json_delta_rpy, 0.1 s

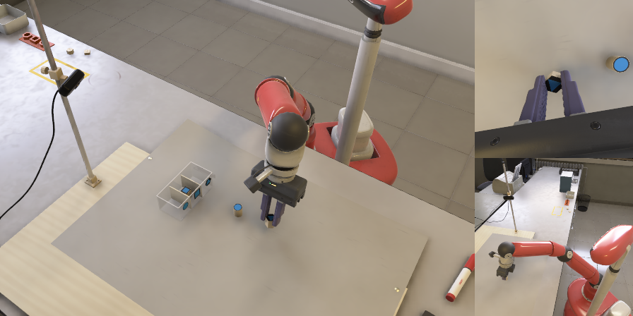R 306 555 64, 15 17 -97, 71 -70 -1, 19. Camera 499 1145 897, -14 -68 -72, -98 20 0

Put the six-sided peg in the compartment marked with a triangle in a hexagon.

{"arm": {"position": {"x": 10.3, "y": -12.3, "z": 11.3}, "rotation": {"roll": 0.7, "pitch": -0.3, "yaw": 0.0}, "grip": 0.00}}
